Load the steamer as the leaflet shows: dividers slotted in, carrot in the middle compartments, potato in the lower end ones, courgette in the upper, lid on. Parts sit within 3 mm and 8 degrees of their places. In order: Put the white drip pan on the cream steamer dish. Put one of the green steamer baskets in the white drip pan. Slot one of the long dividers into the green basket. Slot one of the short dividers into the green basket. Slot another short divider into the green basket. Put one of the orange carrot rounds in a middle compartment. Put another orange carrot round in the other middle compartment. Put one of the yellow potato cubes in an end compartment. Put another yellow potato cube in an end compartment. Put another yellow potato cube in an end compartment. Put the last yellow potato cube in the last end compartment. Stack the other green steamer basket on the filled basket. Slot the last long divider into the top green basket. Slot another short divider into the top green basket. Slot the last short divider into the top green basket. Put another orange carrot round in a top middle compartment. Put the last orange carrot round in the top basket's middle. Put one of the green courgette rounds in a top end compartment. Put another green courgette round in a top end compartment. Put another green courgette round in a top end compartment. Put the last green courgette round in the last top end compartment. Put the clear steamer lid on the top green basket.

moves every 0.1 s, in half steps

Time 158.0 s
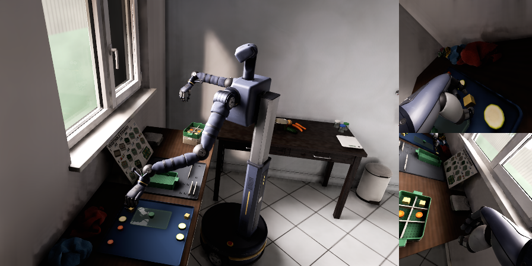C528 R482710804500600500423500436014t515532625i521561625m504561626r488562622l472563609e570665791 L420775546490599486555517582021t515478624i515428625m506457574r490460566l478461559e513710594

hold
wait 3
Lt500495500i500505500
hold
Li500505500
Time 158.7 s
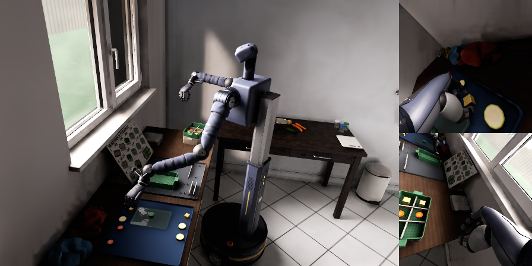C528 R482710804500600500423500436014t515532625i521561625m504561626r488562622l472563609e570665791 L420774546490598486555517582016t515475624i515431625m506457574r490460566l478461559e513710594

Lt500496500i500505500
hold
Lt500501500i500501500
Lt501487497i502514496m500500498r500500498l501499499
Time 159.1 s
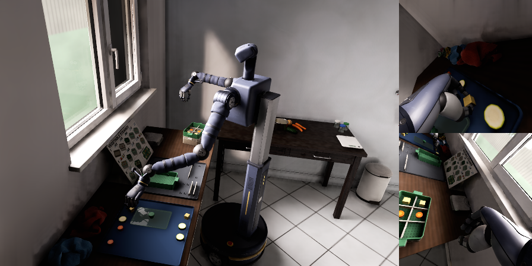C528 R482710804500600500423500436014t515532625i521561625m504561626r488562622l472563609e570665791 L420774546490598486555517582012t515472624i515435626m506457574r490460566l478461559e513710594

Lt502475491i504525490m500500497r500500497l501499497
Lt503471489i505528488m500500497
L501502498t503473490i505526489m500500497r500500497
L502490501t502476492i504523491m500500497r500500497l500500498
